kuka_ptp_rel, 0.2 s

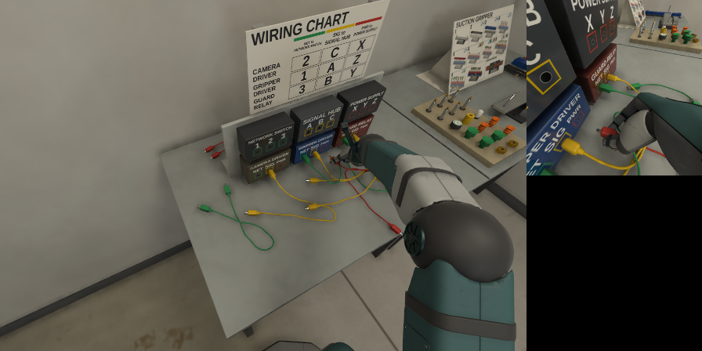R joints -55 52 73 23 69, 450 620 49, -32 53 -79, 93 3 -35, 2, tips 13 35 125, 15 60 126, 6 45 63. Torso joints 598. Base. Head 63 53. Camera -26 239 692, 28 54 -80, 89 -45 0

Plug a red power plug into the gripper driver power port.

PTP_REL {A1 -0.86, A2 2.27, A3 -4.60, A4 2.89, A5 2.77}
GRIP(0.0)
SET_thumb({thumb_x 0.4, thumb_y 1.8, thumb_z -1.4})
SET_index({index_x 1.0, index_y -1.6, index_z -0.9})
